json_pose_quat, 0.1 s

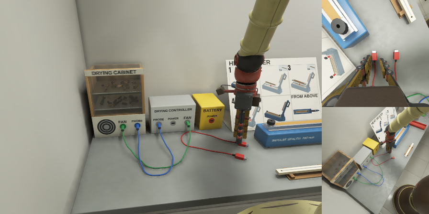R 574 -174 41, -4 -5 -100, -84 54 0, 28. Base. Camera -5 203 461, 89 -13 -44, -14 -99 0
{"arm": {"position": [0.574, -0.174, 0.041], "rotation": [0.029, 0.478, -0.878, 0.014], "gripper": 0.028}, "base": [0.000, 0.000, 0.000]}

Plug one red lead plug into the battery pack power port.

{"arm": {"position": [0.575, -0.174, 0.039], "rotation": [0.030, 0.476, -0.879, 0.016]}}
